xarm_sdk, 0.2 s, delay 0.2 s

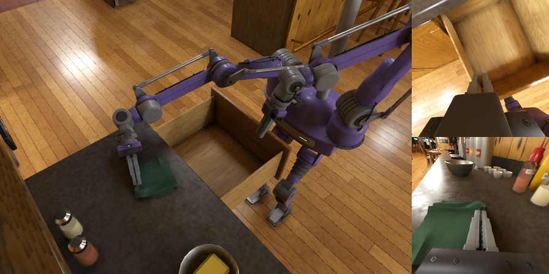R 757 -124 278, 36 87 -34, 92 -38 0, 3. L 302 12 324, 29 -10 -95, -33 -94 0, 10. Camera 919 422 1149, -42 -49 -77, -77 64 1
right.set_servo_cartesian([757.1, -124.2, 277.7, -179.7, -70.0, 67.4])
right.set_gripper_position(33)
left.set_servo_cartesian([302.1, 12.3, 324.2, -179.9, -18.1, -19.5])
left.set_gripper_position(108)

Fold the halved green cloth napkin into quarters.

right.set_servo_cartesian([757.3, -124.0, 277.5, -179.7, -70.0, 67.4])
right.set_gripper_position(57)
left.set_servo_cartesian([402.2, -3.9, 333.2, -180.0, -22.9, -18.1])
left.set_gripper_position(140)
